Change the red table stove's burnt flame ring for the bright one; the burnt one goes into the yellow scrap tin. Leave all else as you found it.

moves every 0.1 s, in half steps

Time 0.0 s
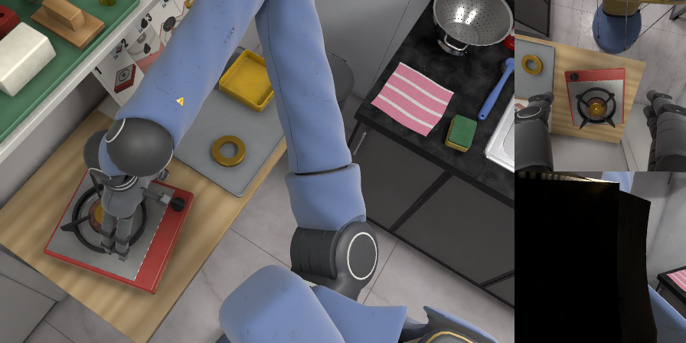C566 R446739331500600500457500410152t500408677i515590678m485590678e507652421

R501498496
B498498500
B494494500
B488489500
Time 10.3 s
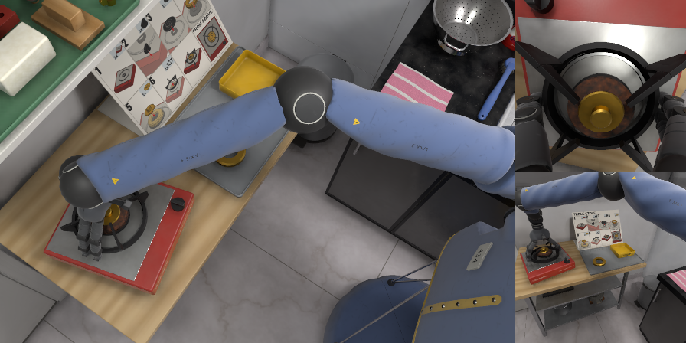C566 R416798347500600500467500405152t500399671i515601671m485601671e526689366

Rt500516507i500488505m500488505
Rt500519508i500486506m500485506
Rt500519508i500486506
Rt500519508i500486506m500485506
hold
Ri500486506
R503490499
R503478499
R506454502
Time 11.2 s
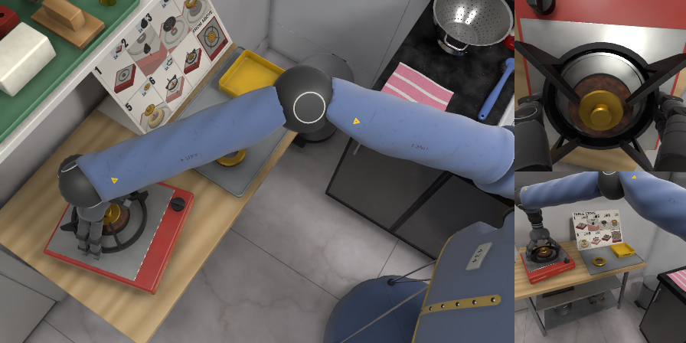C566 R416796347501600500467500405152t500400671i515599672m485600672e526688366

R510432508
R518416520
R530420533
R546436553500500500500
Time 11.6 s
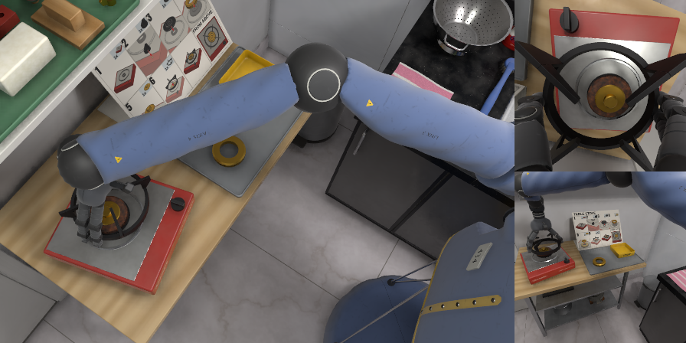C566 R421781353500600500468500405152t500400671i515599672m485600672e530678371

R559460569
R568478579e545466598
R572490585
R574496584
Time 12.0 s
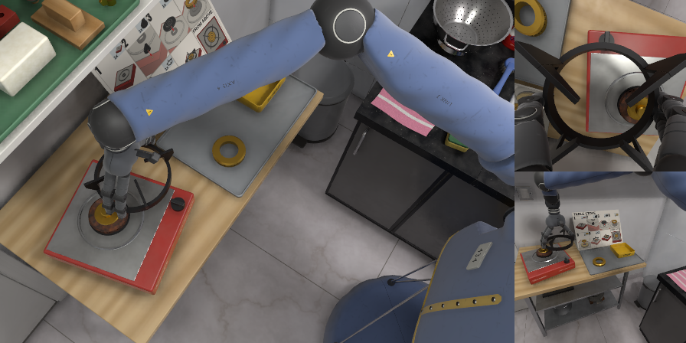C566 R432778367499600500468500405152t500400671i515599672m485600672e540669392

R572498583e550486589
R572500585
R571504587e553492582
R570508588
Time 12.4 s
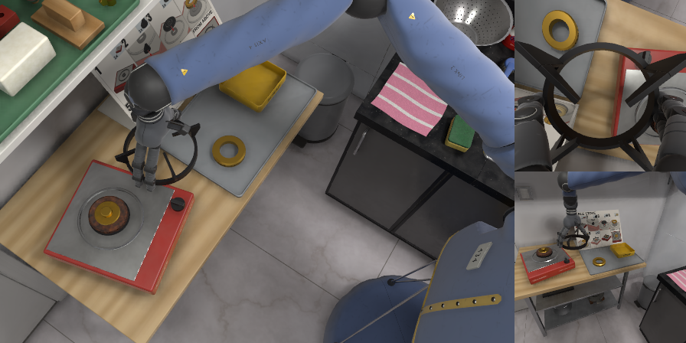C566 R449780388499600500468500405152t500400671i515599672m485600672e553666412

R568510588
R570514584e553504571
R571514582
R568514583e555506563
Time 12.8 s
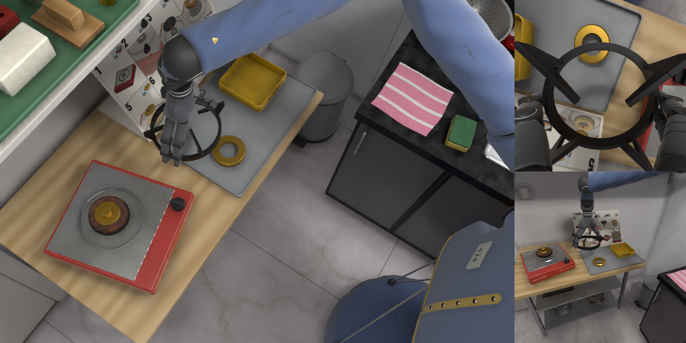C566 R463784406500600500468500405152t500400671i515599672m485600672e566665429

R565514584
R565514584
R566514582t500518507i500485506m500484507e558532571
R571516582
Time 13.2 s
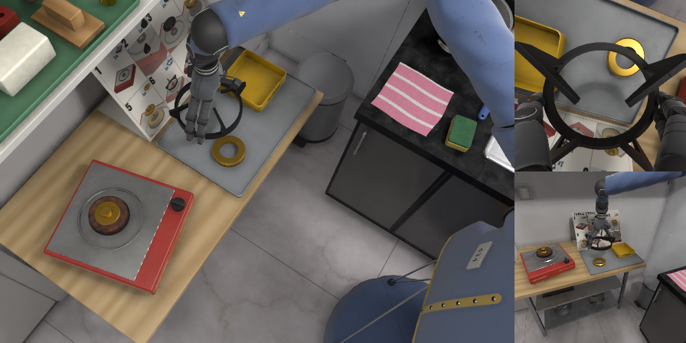C566 R477789424500600500468500405152t500400671i515599672m485600672e579668443

R572516583
R571514582
R569514581
R566516582e560516543
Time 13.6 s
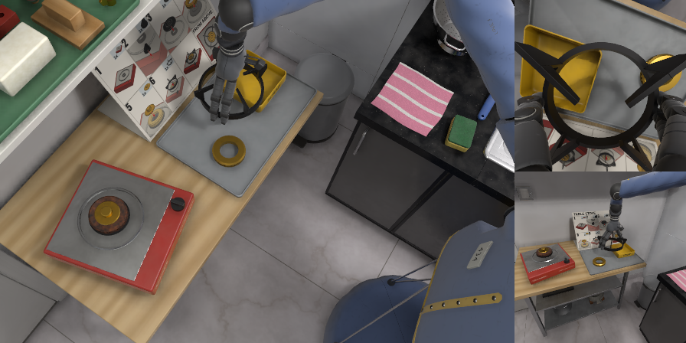C566 R491794442500600500468500405152t500400671i515599672m485599672e594672456

R564518582
R557514572e554536543
R550512559
R534506539
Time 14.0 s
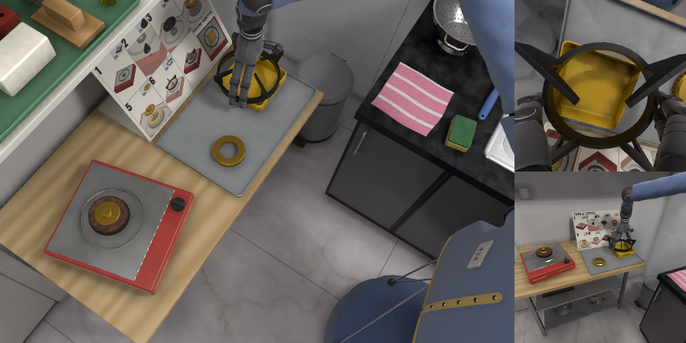C566 R503798457500600500468499405152t500400671i515599672m485599672e606677464

R522500522
R510494508
hold
hold
hold
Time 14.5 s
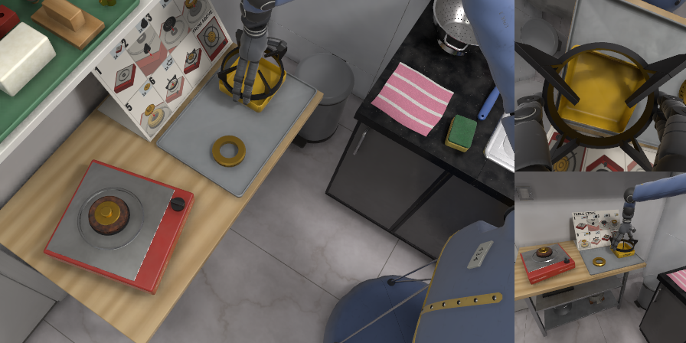C566 R504798459500600500468500405152t500400671i515599672m485599672e609678466

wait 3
R500492496
hold
R500492496
hold
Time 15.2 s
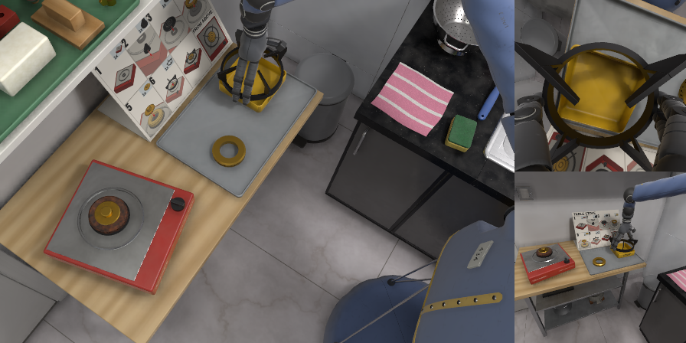C566 R504798459500600500468500405152t500400671i515599672m485599672e609678466

hold
R501500496
R504508495
R504514495
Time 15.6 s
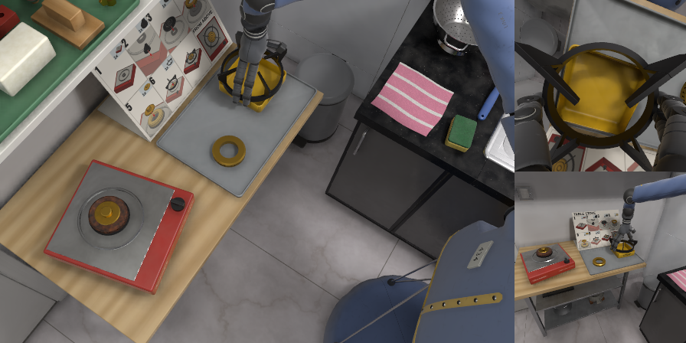C566 R504800459500600500468500405152t500400671i515599672m485599672e608679466

R503512497
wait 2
R501498498t500513506i500489505m500488505
Rt500504502i500496502m500496502
R501494496t500499500i500501500m500501500
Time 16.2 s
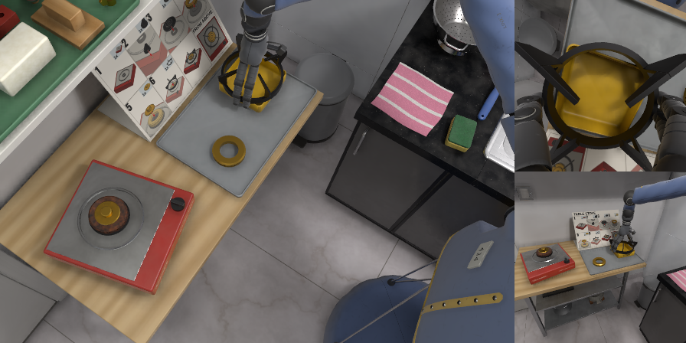C566 R505802459500600500468500405152t500399671i515599672m485600672e608680467

R501488498t500498498i500502498m500502498
R501472498t500497497i500503497m500503497
R500454496t500496497i500504497m500504497
R500436496t500487490i500515491m500514491
